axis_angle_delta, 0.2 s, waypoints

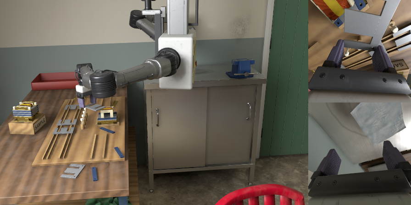R 48 -622 283, 0 0 -100, 0 100 0, 94. L 444 268 120, 1 0 -100, 51 86 0, 63. Base. Camera -167 1787 703, 16 -92 -35, -99 -16 -2

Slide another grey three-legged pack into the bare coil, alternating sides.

right position: 0.0 0.0 0.0
left position: -2.2 4.0 -0.1; rotation: 0.00 0.02 1.00 22.0; gripper: 5.3
base: 0.0 0.0 0.0
